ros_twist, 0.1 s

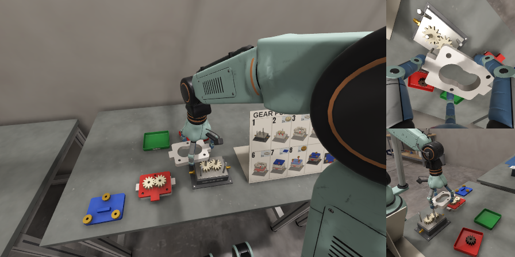R 402 82 155, 0 1 -100, 0 100 1, 103, tips 0 -60 147, 51 29 147, -52 29 147. Base. Camera 56 188 619, 69 -19 -70, -27 -96 0

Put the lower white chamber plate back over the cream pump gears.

twist: {linear: {x: -0.073, y: -0.192, z: 0.003}, angular: {x: 0.00, y: 0.04, z: -0.26}}
gripper: {position: 0.088}
thumb: {thumb_x: 0.000, thumb_y: 0.000, thumb_z: 0.000}
index: {index_x: 0.000, index_y: 0.000, index_z: 0.000}
middle: {middle_x: 0.009, middle_y: 0.011, middle_z: 0.000}
cmd_vel: {linear: {x: 0.000, y: 0.000}, angular: {z: 0.00}}
